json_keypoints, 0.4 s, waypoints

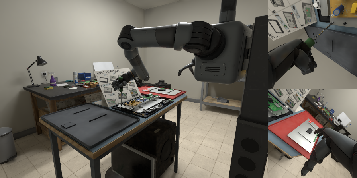R 469 -516 183, 0 0 -100, 98 21 0, 96, tips 17 -26 116, 31 121 114, 6 122 115, -20 122 111. L 580 264 170, -23 94 -26, -91 -11 40, 0, tips 23 -36 94, 25 -44 67, 6 -38 65, -13 -36 58. Base. Camera -163 804 370, 70 -68 -22, -70 -72 -1
{"right": {"points": [468.7, -515.8, 303.0, 412.1, -527.7, 182.9, 525.5, -503.3, 183.1], "thumb": [16.5, -26.4, 115.9], "index": [30.7, 120.8, 113.8], "middle": [5.6, 122.3, 115.0], "ring": [-19.5, 121.9, 111.3]}, "left": {"points": [607.0, 151.1, 200.7, 570.5, 262.7, 173.8, 588.7, 264.9, 165.9], "thumb": [22.7, -35.6, 93.5], "index": [24.8, -43.6, 67.2], "middle": [5.6, -38.4, 65.0], "ring": [-12.9, -36.4, 58.5]}, "base": [0.0, 0.0, 0.000]}

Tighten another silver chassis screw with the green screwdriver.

{"right": {"points": [469.0, -515.5, 302.9, 412.4, -527.4, 182.8, 525.8, -503.1, 183.0], "thumb": [16.3, -29.8, 114.1], "index": [30.3, 120.5, 114.4], "middle": [5.6, 122.3, 115.1], "ring": [-20.0, 121.7, 111.3]}, "left": {"points": [596.2, 147.6, 198.8, 586.2, 264.8, 172.9, 604.4, 262.9, 165.0], "thumb": [22.7, -36.1, 93.7], "index": [24.8, -45.1, 63.9], "middle": [5.6, -40.2, 58.8], "ring": [-12.9, -36.7, 57.7]}, "base": [0.0, 0.1, 0.000]}
